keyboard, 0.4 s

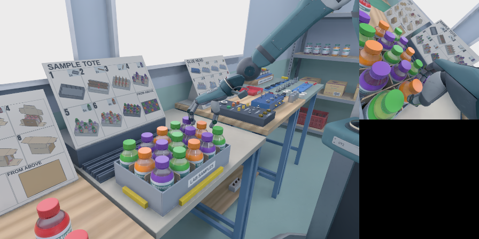R 89 302 725, -10 99 2, -97 -10 20, 50, tips 15 14 124, 21 79 125, 4 79 125. Base. Camera 412, 1 37 93, 100 -3 0

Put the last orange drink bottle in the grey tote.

> r28 x1
